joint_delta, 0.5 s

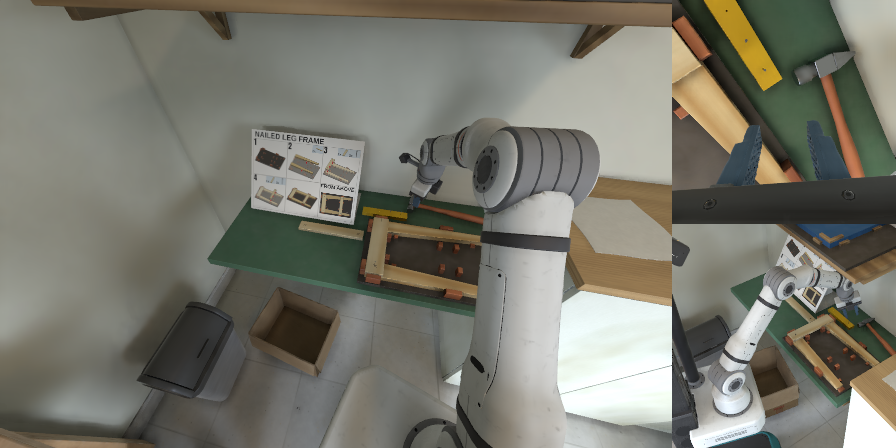R joints -23 39 84 -6 41 -54, 687 247 954, 29 4 -96, 95 -17 28, 40. Torso joints 477. Base. Head 29 47. Camera -7 189 1508, 60 33 -73, 49 -87 0

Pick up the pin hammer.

R527576406495486313500 B500500500 E501500
